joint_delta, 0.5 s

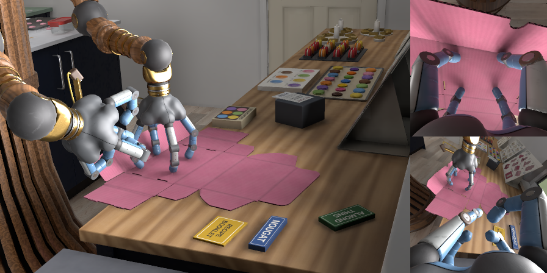R joints 31 20 6 67 57 -115 2, 602 -335 997, 10 89 -44, 92 -25 -31, 15, tips 0 0 178, 35 0 132, 0 34 132, -34 0 132. L joints -19 8 -15 81 2 -88 -11, 520 -30 822, 0 0 -100, -72 70 0, 116, tips 0 68 179, 68 0 179, 0 -68 179, -68 0 179. Torso joints 617. Base. Camera 1229 -1335 1411, -38 86 -34, 92 39 -5

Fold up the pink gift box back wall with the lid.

R500500500500500500500499t500501500i500500500m500500500r500500500 L500502500497501502500499t500499499i500500500m500499500r500500500 B500500500
